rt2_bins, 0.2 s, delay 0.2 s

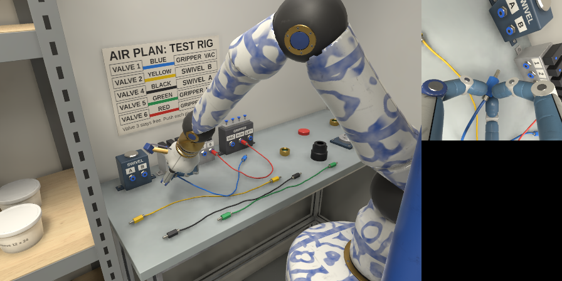R 518 307 93, 61 15 -77, 56 -77 30, 10, tips 0 -15 132, 8 4 131, -13 8 133. Base. Camera -224 462 532, 85 -32 -41, -37 -93 -5

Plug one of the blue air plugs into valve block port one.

0 154 118 115 128 126 110 255 128 128 128 126 128 128 128 128 128 128 128 128
